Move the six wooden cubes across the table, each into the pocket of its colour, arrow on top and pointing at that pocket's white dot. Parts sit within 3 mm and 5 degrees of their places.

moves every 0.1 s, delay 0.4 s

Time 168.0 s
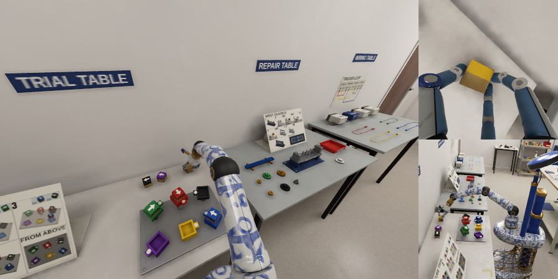C530 R467660436469586540579500562036t500449646i512506646m488506647e513583338

R500478500
R500490500
R500496500
hold
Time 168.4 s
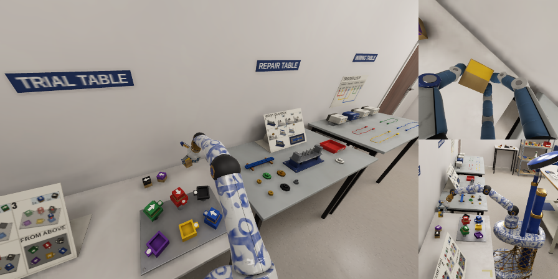C530 R467645436469586540579499562036t500448646i511505646m488505646e513578335

hold
hold
B499504500
B498511500
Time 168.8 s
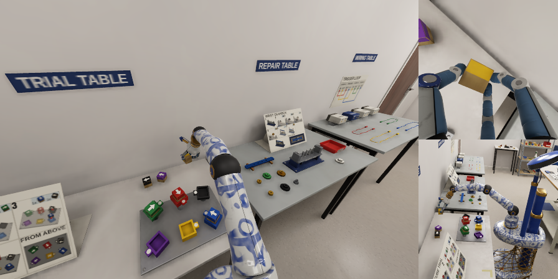C530 R467639436469586540579500562036t500448646i511505646m488505646e513578335

B497518500
B496525500
B494532500
B493538500
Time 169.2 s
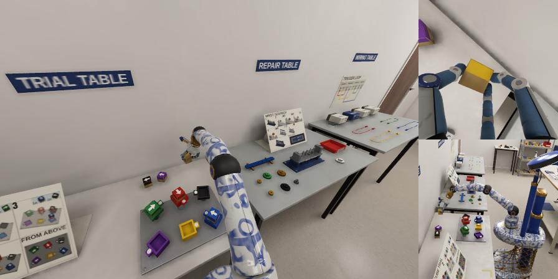C530 R467639436469586540579500562036t500448646i511505646m488505646e513578335

B493543500
B492547500
B491549500
B491551500
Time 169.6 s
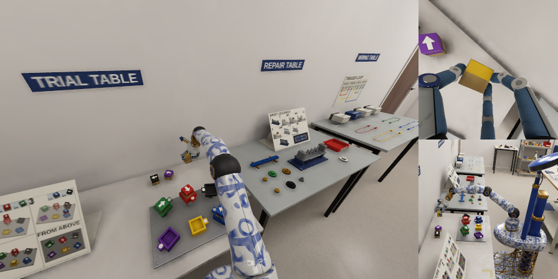C530 R467639436469586540579500562036t500448646i511505646m488505646e515578336

B491551500
B491550500
B492547500
B493544500
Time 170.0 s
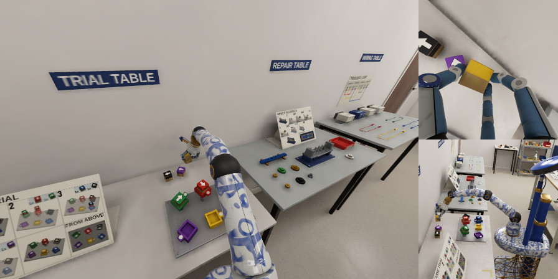C530 R467639436469586540579500562036t500448646i511505646m488505646e516578336

B493540500
B494534500
B495527500
B496521500
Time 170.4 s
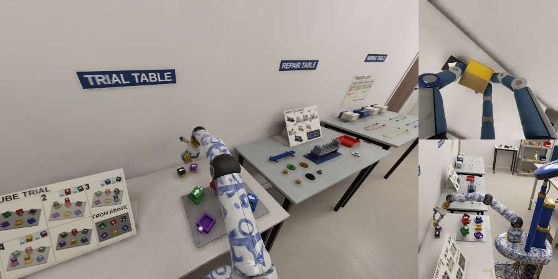C530 R467639436469586540579499562036t500448646i511505646m488505646e516578336

B498513500
hold
hold
hold
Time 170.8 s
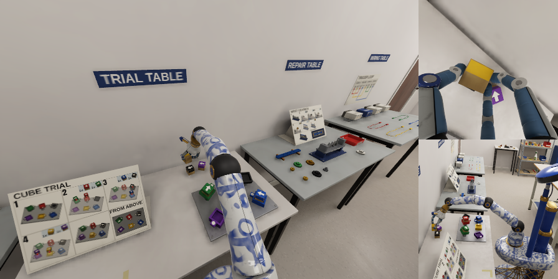C530 R467639436469586540579499562036t500448646i511505646m488505646e514578335

hold
hold
hold
R500500488500498498500
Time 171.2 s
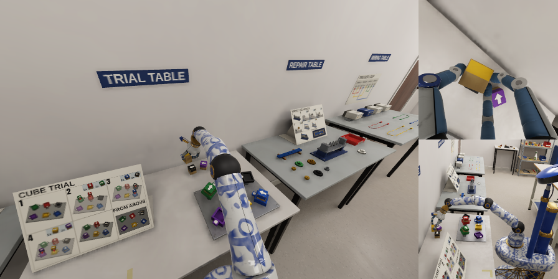C530 R467639436469586540579500562036t500448646i511505646m488505646e513578335

R500501476501495496500
R500500466502490494500
R499501463501487491500
R499502462500485490500
R498502461500484491500
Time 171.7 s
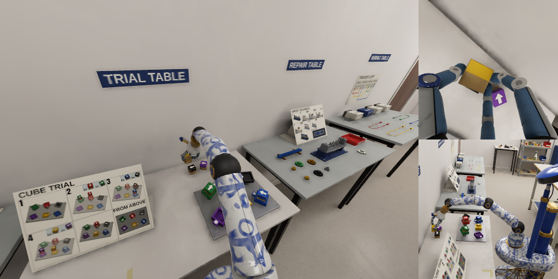C530 R467639434470587540578499563036t500448646i511505646m488505646e513576333

R498501461499484491500
R498502461499484491500
R497503461498483492500
R497502460497483493500
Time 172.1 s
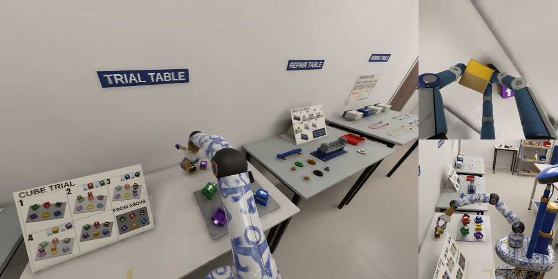C530 R467640419473589537565488575036t500448646i511505646m488505646e515564324

R498503460497483493500
R498503461497482494500
R498503461496482495500
R498503461495483496500
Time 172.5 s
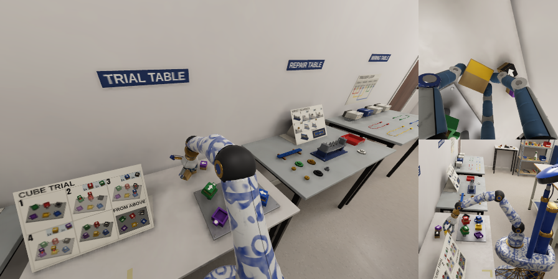C530 R466641402476592531543481588036t500448646i511505646m488505646e516556315

R497504460495482497500
R497504461495482498500
R498504461494482499500
R498503461494482499500
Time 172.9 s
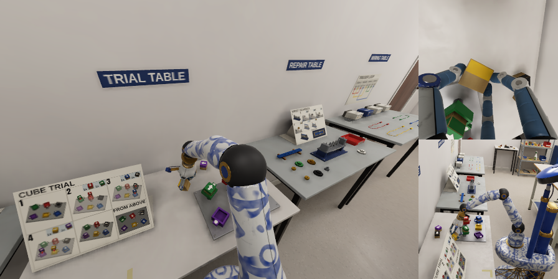C530 R466643384478595523517481597036t500448646i511505646m488505646e519551307

R498503462494483500500
R497504462494483501500
R498504463494482503500
R498504463493482503500
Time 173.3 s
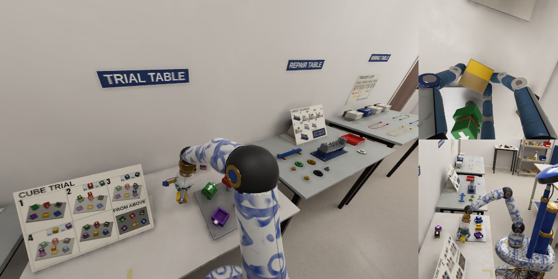C530 R465645367477597511490487599036t500448646i511505646m488505646e521548301

R498505463493483504500
R498507464493484505500
R499508469494487505500
R499508475495490504500
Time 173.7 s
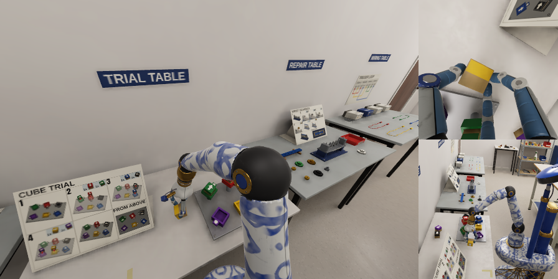C530 R465647350474597497464493593036t500448646i511505646m488505646e524545296

R500509484497494502500
R500510491
R500508497
R500505499
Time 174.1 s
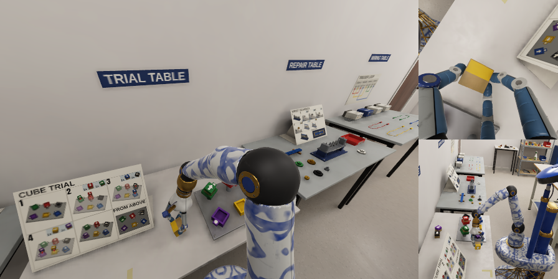C530 R464650334471594482444498583036t500448646i511505646m488505646e525544294

hold
hold
hold
R500505501498500504500
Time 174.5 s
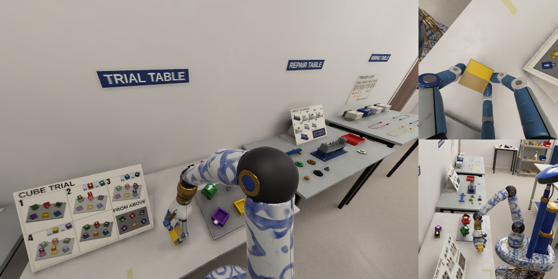C530 R464654329471593479440499580036t500448646i511505646m488505646e525545296

R501511501496499508500
R501513500497499507500
R500512499
R500509499
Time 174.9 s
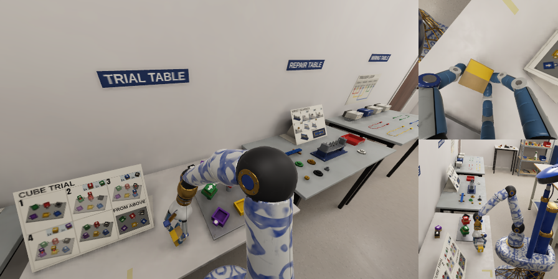C530 R464655329470593478440499580036t500448646i511505646m488505646e525545296

R500507500
R500505500
R500503500
hold
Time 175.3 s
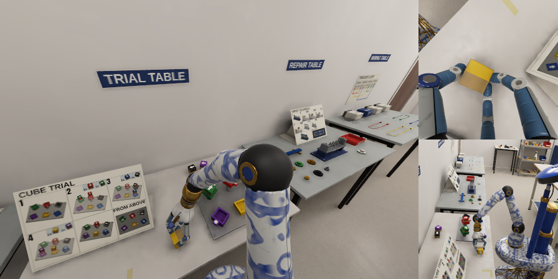C530 R464660329463589474439498579036t500448646i511505646m488505646e527548302

R500501500
hold
hold
Rt500489500i506504500m494504500
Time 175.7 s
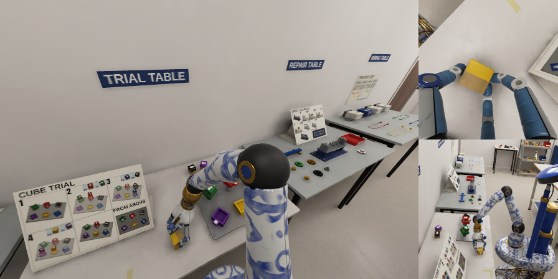C530 R464662329463589474439498579035t500447646i511505646m490505645e527548304

Rt500484499i507504499m492504499
Rt500481498i508504499m492504499
Rt500490500i503502501m497503501
Ri499501502m501501502
Rt500501502
Ri497499501m503499501
Ri498499500
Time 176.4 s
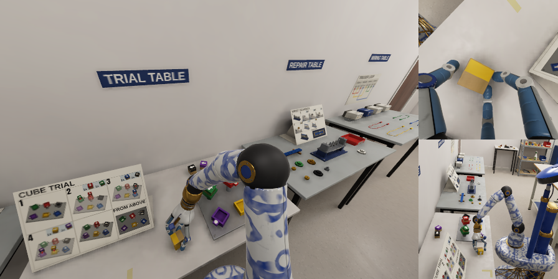C530 R464662329463589474439498579054t500432645i517508645m483508644e527549304

Rt500501500
hold
hold
R500488503
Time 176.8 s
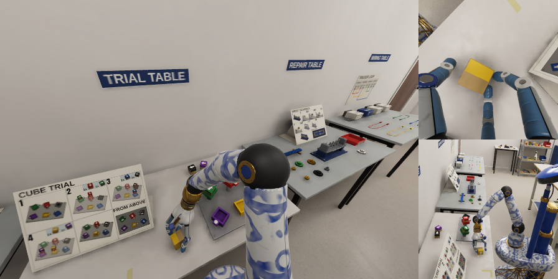C530 R464662329463589475439497579055t500429647i516509647m485509647e527548304

R499477505500500499500
R496476501503500494500
R492482497507500489500
R490488495510500486500
R491493495510500485500
R492496495511500485500
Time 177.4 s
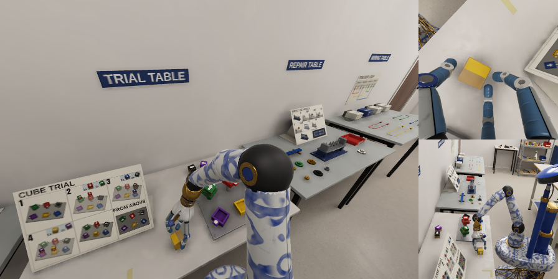C530 R464657330464590475439498579054t500430647i515509647m485508647e527547301

R493497495511500485500
R493497495511500485500
R494498496510500485500
R494499496510500485500
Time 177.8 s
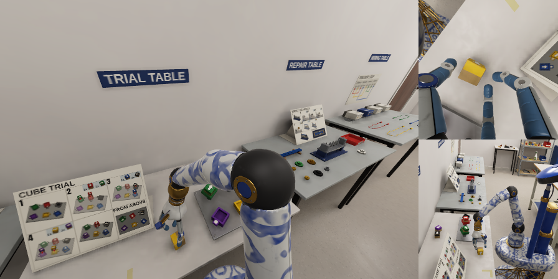C530 R461652329481597487439499579054t500430647i515509647m485508647e521544292

R494499496511500485500
R494499496511501485500
R494500495511501485500
R494500495511500485500e476510508
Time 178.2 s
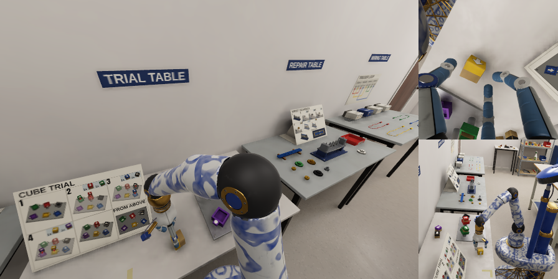C530 R459651327503600503439500579054t500430647i515509647m485508647e515544290

R494500496511500485500
R495500496511500486500
R494501495511500485500
R493500494511500485500
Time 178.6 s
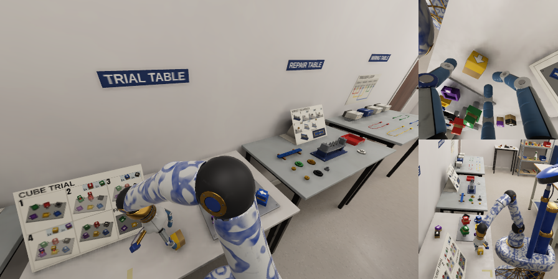C530 R457650326525595519439500580054t500430647i515509647m485508647e506547291

R492500494511500486500
R493501494509500488500
R494503494507500490500
R498505497504500494500
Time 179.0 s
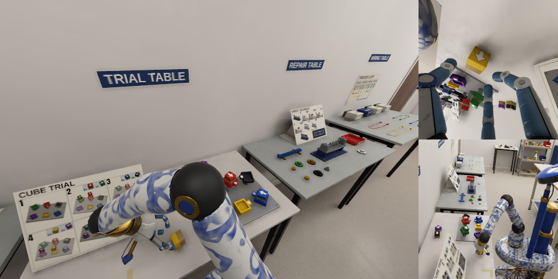C530 R455650325544583534440500580054t500430647i515509647m485508647e494553294

R502506500
hold
R501501501
hold
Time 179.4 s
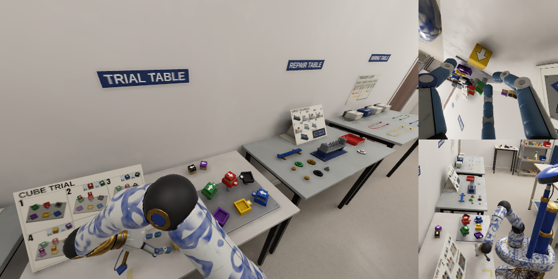C530 R452650322558569544440500580054t500430647i515509647m485508647e482560293

R500500500
R501501500
R504505502
R507510504
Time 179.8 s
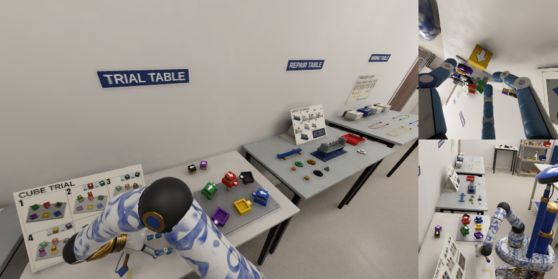C530 R453652322559567545440500580054t500430647i515509647m485508647e481561293

R512517506
R516522508
R514519508501501500500
R509513505
R505508503500500500500
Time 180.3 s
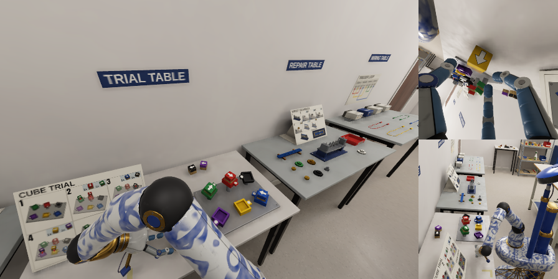C530 R454654323559567545440500580054t500430647i515509647m485508647e481562294

R504505502
hold
hold
hold
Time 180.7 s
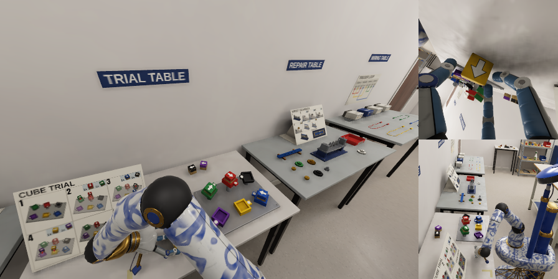C530 R460662326560566545440499580054t500430647i515509647m485508647e480564296

Rt500518500i497498500m503498500
hold
Rt500515500
hold
Rt500503500i499500500
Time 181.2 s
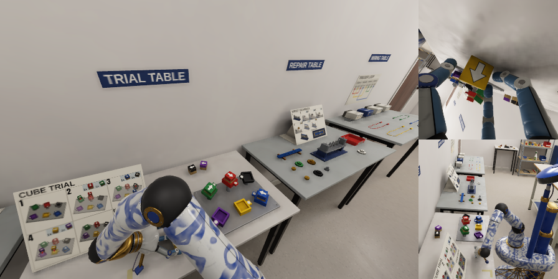C530 R460663327560566545440500580054t500430647i515509647m485508647e480564297

Rt500504499i498499500
Rt500505498i498499499
Rt500506498i497498499m501499499
Ri497497498
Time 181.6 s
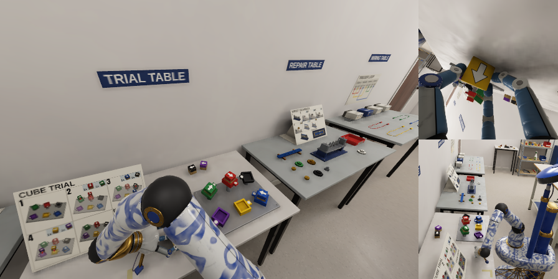C530 R460663327560566545440500580038t500448647i513507647m488507647e480564297

Rt500505500i498495498m502497498
Rt500504501i498494497m502496498
hold
R501498500
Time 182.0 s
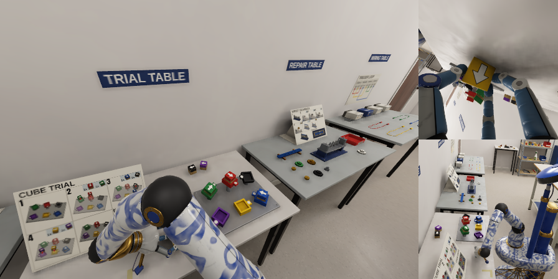C530 R460663327560566545440500580036t500450646i511508647m488508647e480564297

R502487501499500501500
R504475502499500503500
R513469506496501508500
R521471509494501513500
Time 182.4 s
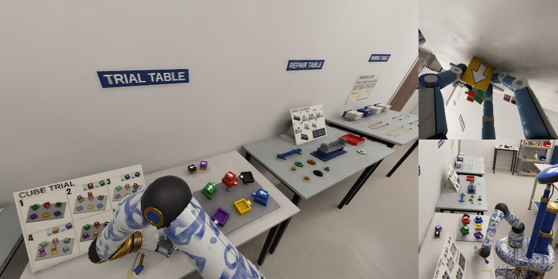C530 R461663327560566545440500580036t500449647i511506646m488506646e480564297

R520479509495501512500
R513489506496501507500
R505496503
hold
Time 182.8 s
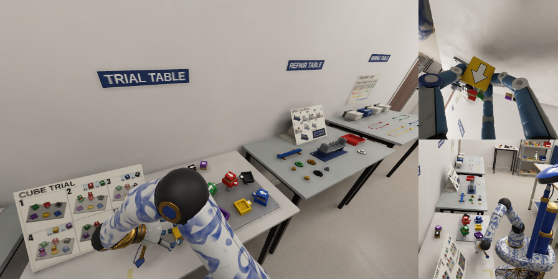C530 R464653329554573542441498580036t500449647i511506646m488506646e489556294

R500500500
hold
R501498501500500501500
R509492504499500503500
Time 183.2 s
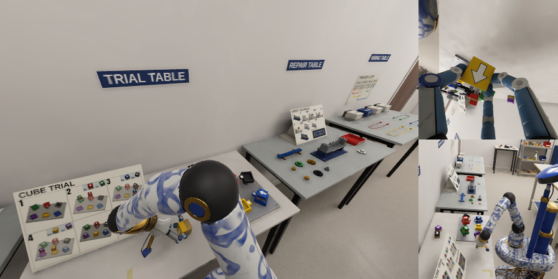C530 R469649331547580538441496581036t500449647i511506646m488506646e501549291

R518485508498500506500
R526483512497500511500
R532485515495501515500
R535488516494501516500
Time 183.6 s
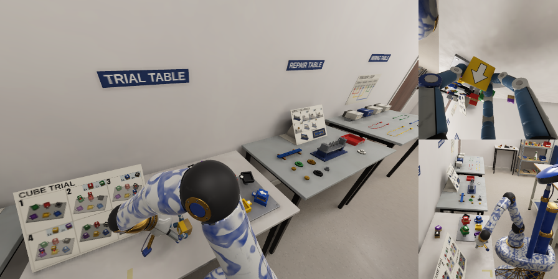C530 R469649331546580537441496581036t500449647i511506646m488506646e502549291

R535491516494501517500
R535494516493501517500
R535495517493501516500
R535497518493501516500
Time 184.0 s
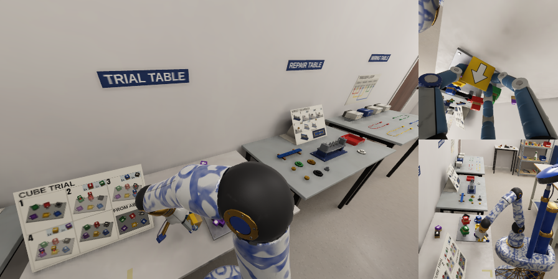C530 R481643337531589532443491582036t500449647i511506646m488506646e516542282

R535498517492501516500
R535499516491501515500
R534501516491501515500
R534502517491500515500
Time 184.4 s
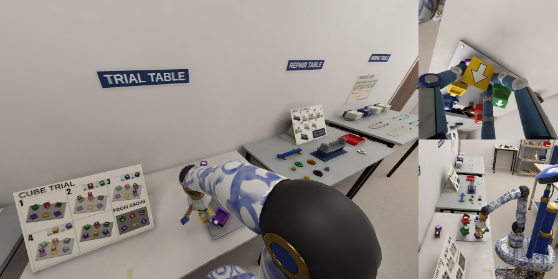C530 R495640344508597522447486584035t500449647i511506646m488506646e527540271

R534501517491500515500
R533502516490501515500
R533503516489501514500
R532503516489500514500
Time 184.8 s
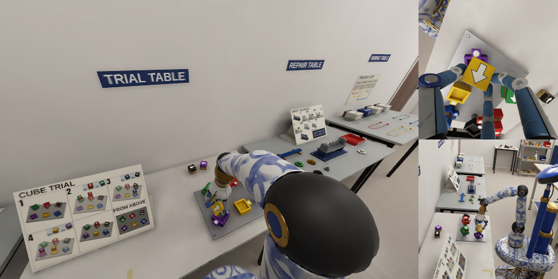C530 R509640351485599508453485587035t500449647i511506646m488506646e530540274

R531504515489500514500
R531505515488500514500
R530507515488500513500
R526509513490500511500
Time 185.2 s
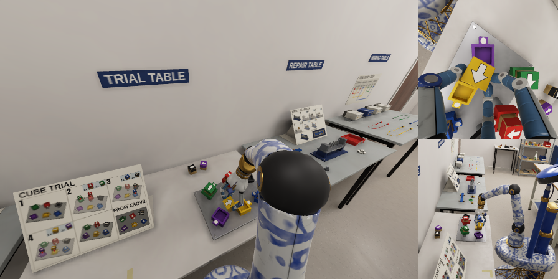C530 R523641358464593493456489589035t500449647i511506646m488506646e532543290

R521509510493500508500
R513510507496501505500
R507511504498500502500
R502508501
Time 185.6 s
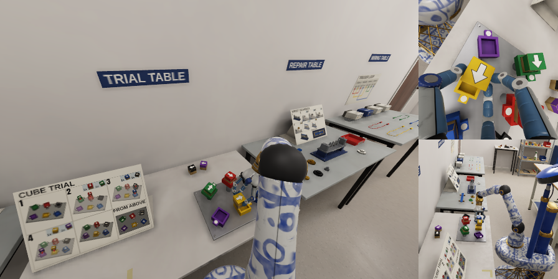C530 R535643364446581478457497590035t500449647i511506646m488506646e540552310

R501504500
hold
R500500500
hold
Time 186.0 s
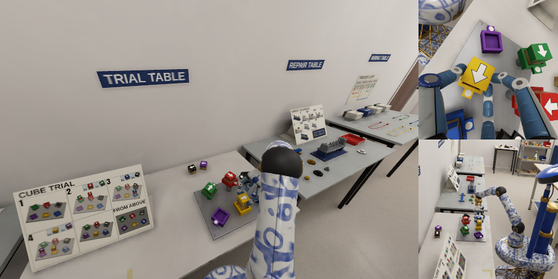C530 R540647367441576473457499590035t500449647i511506646m488506646e546560320

hold
R500503501500500501500
R500506502
R500507503500499501500
R500506503501498501500
R500506502
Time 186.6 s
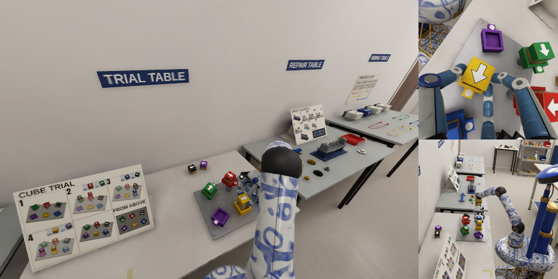C530 R540648367442577473457499591035t500449647i511506646m488506646e546561320

R500506500
R500506499
R500506500
R500506500
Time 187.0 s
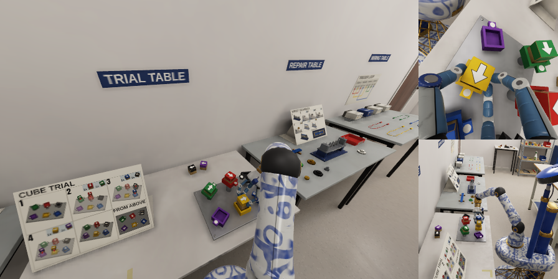C530 R540650368441576473456498590035t500449647i511506646m488506646e547563322

R500506500
R500505500
hold
hold
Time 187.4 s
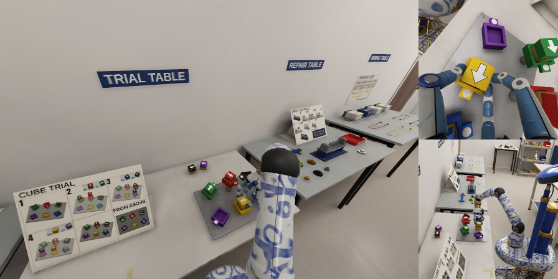C530 R540653368441576473456498590035t500449647i511506646m488506646e547564323

R500500500
hold
hold
Rt500483499i505503500m494503500
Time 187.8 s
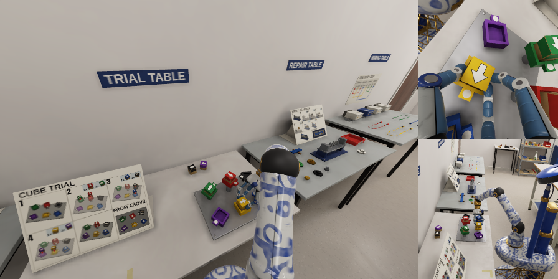C530 R540655369441576473456498590035t500449647i511506646m488506646e548564324

Rt500477497i508505500m492505500
Rt500474495i508505500m492505500
Rt500489499i502502501m499501501
Rt500500502i498499501m503499501
Rt500506503m506496501
Rt500505502i497498500m506496501
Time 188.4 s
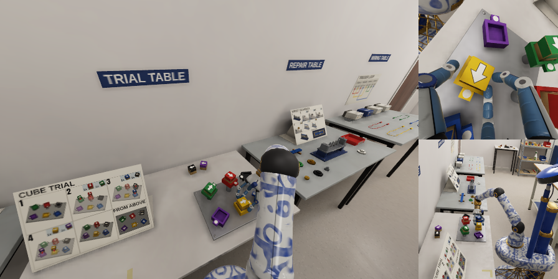C530 R540655369441576473456498590055t500431645i516509645m483509646e548564324

Rt500503501m502499500
Rm499501499
Rt500501500
Rm498501500
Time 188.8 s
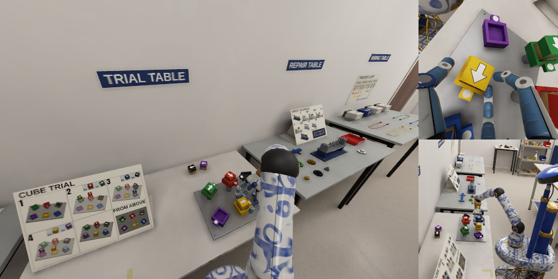C530 R540655369441576473456498590056t500427646i516509646m486508647e548564324

hold
R500498500
R501488501
R501475503500501500500
R500463506499505497500
R498456509498509494500
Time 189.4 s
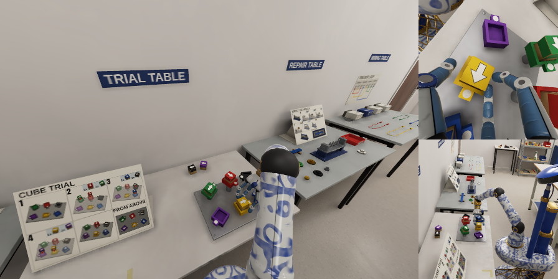C530 R540655369441576473456498590053t500430647i514508646m486508646e548564324

R493457513497513492500
R488463518497515492500
R482471523497516492500
R477479526498517492500
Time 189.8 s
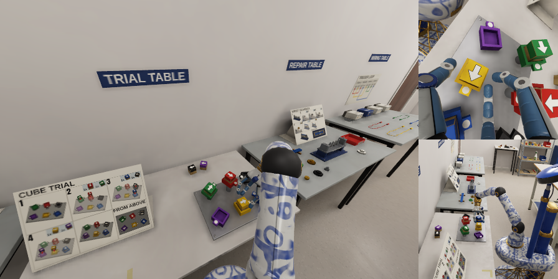C530 R540646370441577474459499591053t500430647i514508646m486508646e546561321

R474487528498517493500
R472493529499517493500
R471499530499517494500
R471503529500517494500
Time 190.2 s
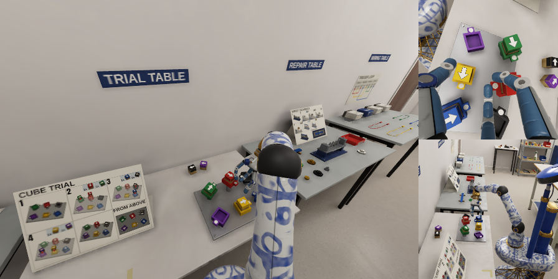C530 R536630378447583483479507598053t500430647i514508646m486508646e541556316

R471507528500518494500
R470509527501518495500
R471510527501518495500
R472510527501518496500
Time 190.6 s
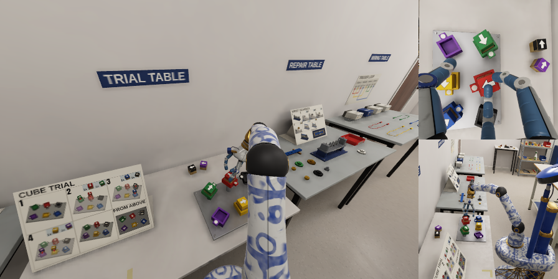C530 R524626390453588493505511599053t500430647i514508646m486508646e534556317

R472512526502518496500
R471512526503518496500
R471512525503518497500
R471512525503518498500
